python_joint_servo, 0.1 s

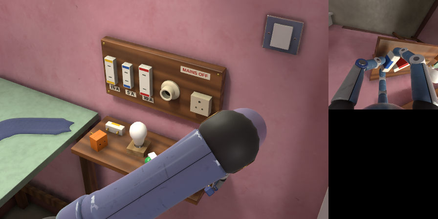R joints 55 55 46 100 -23 40 -76, 536 -90 837, 12 35 -93, 30 88 37, 35, tips 0 -3 143, 33 15 150, -34 17 149. Torso joints 531. Camera -210 -335 1672, 72 35 -60, 43 -90 0
arm.servo_j([0.953, 0.952, 0.806, 1.743, -0.393, 0.697, -1.332])
arm.gripper.move(0.035)
arm.move_thumb(0.000, -0.003, 0.143)
arm.move_index(0.033, 0.015, 0.150)
arm.move_middle(-0.034, 0.017, 0.149)
torso.move(0.531)

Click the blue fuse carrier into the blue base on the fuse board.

arm.servo_j([0.969, 0.929, 0.821, 1.760, -0.382, 0.709, -1.333])
arm.gripper.move(0.021)
arm.move_index(0.022, 0.013, 0.147)
arm.move_middle(-0.022, 0.014, 0.147)
